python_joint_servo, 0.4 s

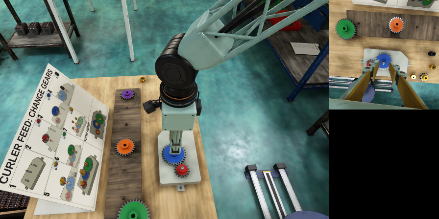R joints 26 42 98 0 39 -22, 758 -350 111, 1 0 -100, -6 -100 0, 40. Torso joints 155. Base. Camera 808 -12 719, -3 -62 -78, -100 6 -1
arm.servo_j([0.448, 0.740, 1.711, -0.001, 0.684, -0.390])
arm.gripper.move(0.040)
torso.move(0.155)
base.move(0.000, 0.000, 0.000)

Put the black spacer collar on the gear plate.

arm.servo_j([0.493, 0.757, 1.615, 0.000, 0.769, -0.436])
